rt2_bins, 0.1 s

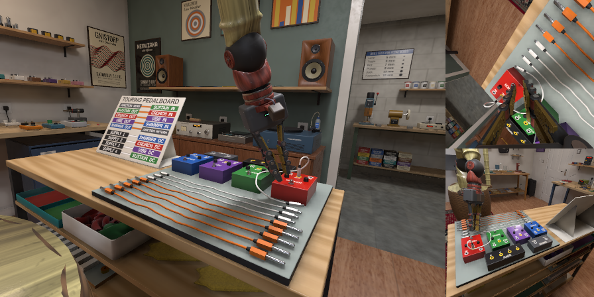R 637 -25 99, 37 -20 -91, -66 63 -41, 17. Camera 120 -207 253, 81 55 -20, 57 -82 4

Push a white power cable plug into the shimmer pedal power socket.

0 126 127 126 127 137 141 223
